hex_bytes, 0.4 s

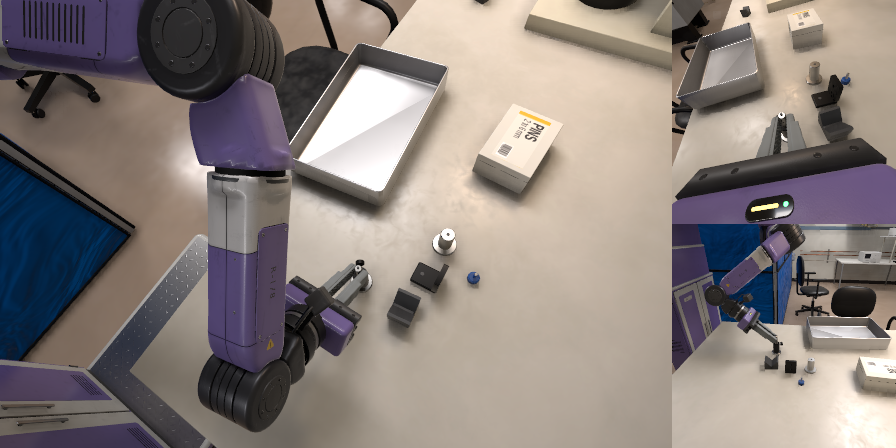R -40 591 181, 42 64 64, 84 0 -55, 12. Camera 663, -11 90 42, 99 12 0

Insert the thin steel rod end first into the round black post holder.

8057FA7FE8068068029A8
